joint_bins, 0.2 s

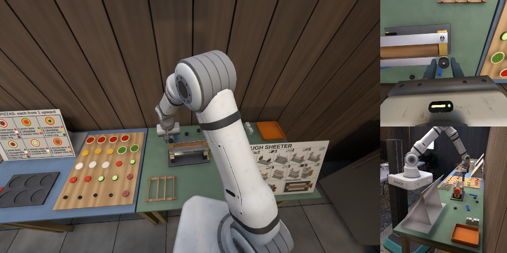R joints -45 37 107 -1 36 25, 429 364 151, 1 0 -100, -35 94 0, 36. Torso joints 602. Base. Camera 0 166 810, 64 13 -76, 20 -98 0

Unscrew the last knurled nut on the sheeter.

129 128 128 130 127 217 83 128 128 128 128
